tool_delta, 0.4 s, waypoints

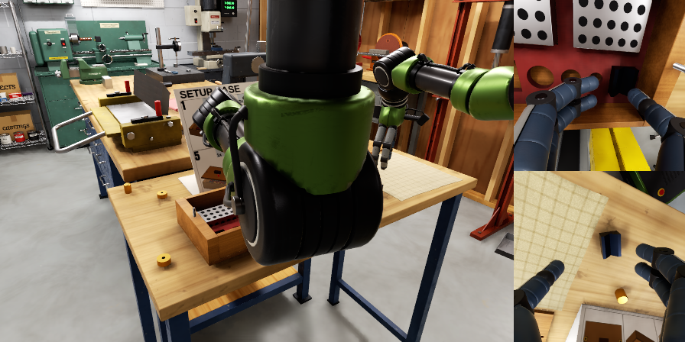R 333 334 815, -7 99 -11, -53 -13 -84, 80, tips 0 -49 145, 12 48 147, -12 48 147. L 23 366 631, 12 99 7, 84 -14 52, 33, tips 0 41 145, 12 -9 146, -12 -9 146. Base. Camera 427, 0 41 91, 100 0 0

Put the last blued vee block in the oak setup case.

R492514424500500499501t500499500i500500500m500500500 L517498421495522548499t500500500i500500500m500500499 B500500500
